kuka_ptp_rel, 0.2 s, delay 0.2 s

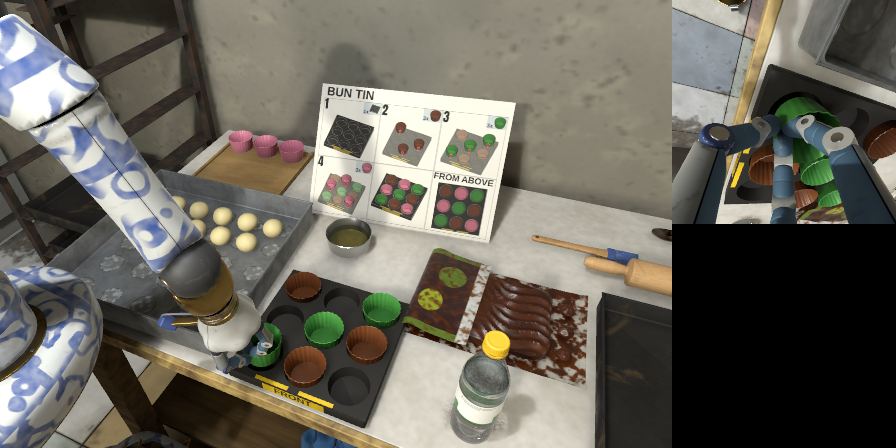R joints 61 28 -5 132 45 19 -102, 257 -310 64, 23 -2 -97, 97 -10 23, 1, tips 0 -12 146, 6 3 146, -6 3 146. Torso joints 556. Base. Camera -77 -647 706, 68 35 -64, 44 -90 -3

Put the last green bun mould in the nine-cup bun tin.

PTP_REL {A1 0.09, A2 0.23, A3 0.15, A4 -0.12, A5 0.14, A6 -0.12, A7 -0.12}
GRIP(0.3)
